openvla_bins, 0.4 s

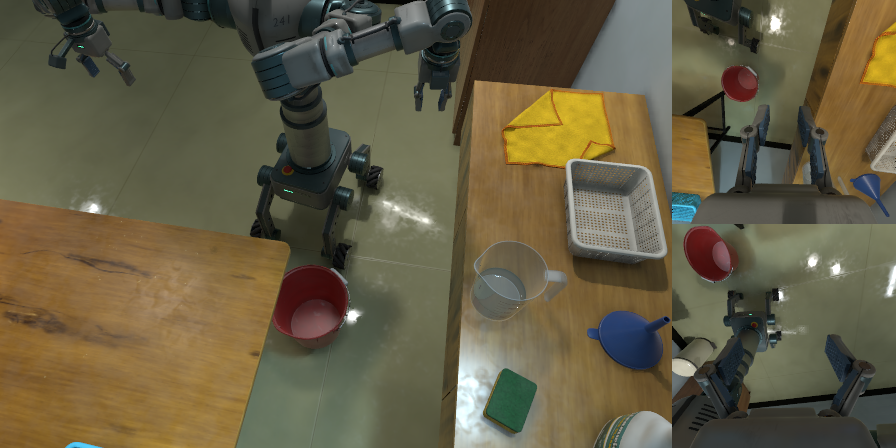R -538 -351 1046, 7 51 86, -93 -28 24, 96. L 201 -258 919, 6 41 91, 100 2 -8, 36. Base. Camera 1712, -6 -51 -86

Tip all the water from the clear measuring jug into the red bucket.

128 128 128 128 128 128 255 153 157 119 148 80 58 95 128 128 128
